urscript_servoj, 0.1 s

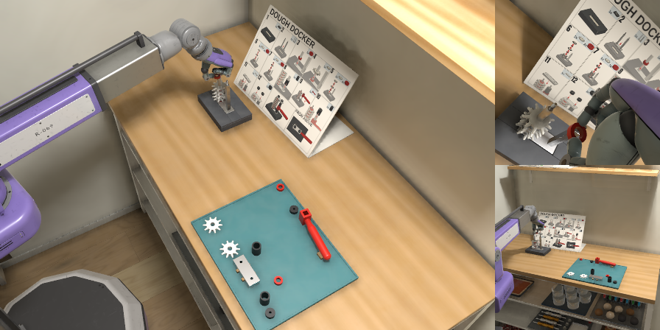R joints 5 94 163 -6 -62 12, 787 -58 166, -7 3 -100, 96 -26 -7, 2, tips 18 31 104, 18 64 104, 6 33 75, -8 29 69, -17 31 61. Torso joints 708. Base. Camera 29 -940 1172, 45 44 -78, 70 -71 0
servoj([0.0793, 1.6430, 0.163, -0.1011, -1.0789, 0.2073])
rq_move(250)
set_thumb([0.018, 0.031, 0.104])
set_index([0.018, 0.064, 0.104])
set_middle([0.006, 0.033, 0.075])
set_ring([-0.008, 0.029, 0.069])
set_little([-0.017, 0.031, 0.061])
set_torso([0.708])
set_base([0.000, 0.000, 0.0000])

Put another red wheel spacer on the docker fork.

servoj([0.0495, 1.6402, 0.183, -0.1179, -1.0761, 0.2436])
rq_move(254)
set_thumb([0.018, 0.033, 0.103])
set_index([0.019, 0.060, 0.103])
set_ring([-0.008, 0.029, 0.067])
set_little([-0.016, 0.031, 0.062])
